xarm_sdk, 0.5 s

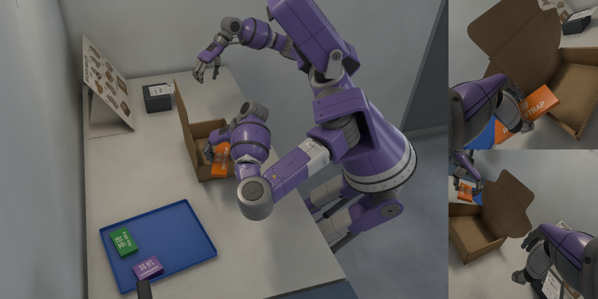R 501 -303 204, 12 12 -98, 69 70 17, 55, tips 15 12 125, 21 82 125, 4 82 125, -12 82 122. L 418 82 133, 0 -1 -100, -100 7 0, 44, tips 15 -15 124, 21 -74 125, 4 -74 125, -13 -74 122. Base. Camera 326 1160 1063, 6 -77 -64, -100 -7 0
right.set_servo_cartesian([501.1, -303.0, 203.8, 170.0, 0.1, 135.4])
right.set_gripper_position(484)
right.move_thumb(15.1, 12.1, 124.6)
right.move_index(20.7, 81.7, 125.1)
right.move_middle(4.2, 81.8, 125.1)
right.move_ring(-12.2, 82.3, 121.6)
left.set_servo_cartesian([418.0, 82.1, 133.4, 180.0, -0.3, -94.1])
left.set_gripper_position(392)
left.move_thumb(15.3, -14.9, 124.5)
left.move_index(20.7, -74.0, 125.2)
left.move_middle(4.2, -74.3, 125.3)
left.move_ring(-12.5, -74.0, 121.9)
base.move(0.0, 0.0, 0.0)

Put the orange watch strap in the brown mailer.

right.set_servo_cartesian([501.1, -303.1, 204.2, 169.9, 0.1, 135.4])
right.set_gripper_position(481)
right.move_index(20.7, 81.1, 125.4)
right.move_middle(4.2, 81.6, 125.3)
right.move_ring(-12.1, 82.7, 121.6)
left.set_servo_cartesian([437.2, 16.3, 129.9, 180.0, -0.3, -73.2])
left.set_gripper_position(260)
left.move_thumb(16.0, -45.0, 117.5)
left.move_index(20.2, -54.8, 120.5)
left.move_middle(4.5, -67.1, 123.7)
left.move_ring(-11.8, -70.5, 120.6)
base.move(-0.1, -0.2, 0.0)
